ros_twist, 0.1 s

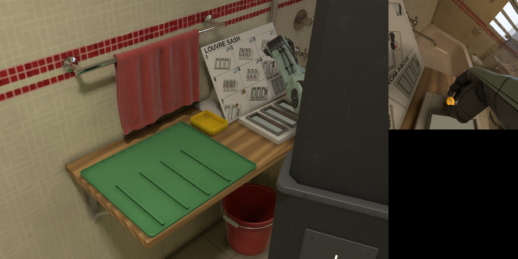R 721 216 52, 0 0 -100, 67 -74 0, 20, tips 18 35 148, 31 74 150, 8 75 149, -13 50 71. Base. Camera -752 54 832, 77 32 -55, 38 -93 0

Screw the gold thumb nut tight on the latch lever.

twist: {linear: {x: 0.004, y: 0.000, z: 0.003}, angular: {x: 0.00, y: 0.00, z: 0.00}}
gripper: {position: 0.028}
thumb: {thumb_x: -0.001, thumb_y: -0.024, thumb_z: 0.000}
index: {index_x: 0.000, index_y: 0.024, index_z: 0.001}
middle: {middle_x: -0.002, middle_y: 0.014, middle_z: 0.000}
ring: {ring_x: 0.000, ring_y: 0.000, ring_z: 0.000}
cmd_vel: {linear: {x: 0.000, y: 0.000}, angular: {z: 0.00}}
